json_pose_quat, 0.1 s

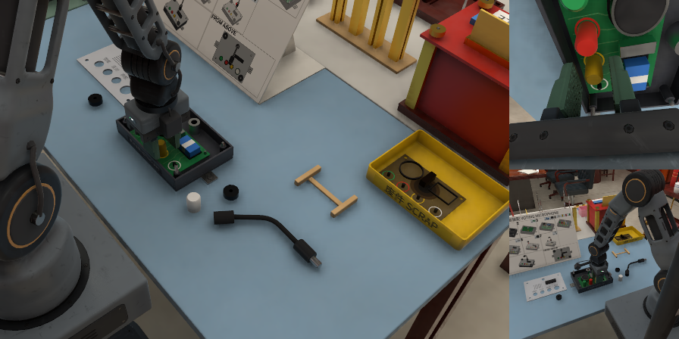R 365 146 45, 0 0 -100, 100 1 0, 32. Base. Camera 10 -482 787, 45 48 -75, 76 -65 4
{"arm": {"position": [0.365, 0.146, 0.045], "rotation": [0.000, 0.702, 0.712, 0.001], "gripper": 0.032}, "base": [0.000, 0.000, 0.000]}

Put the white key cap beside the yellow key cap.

{"arm": {"position": [0.365, 0.146, 0.055], "rotation": [0.001, 0.702, 0.712, 0.001]}}
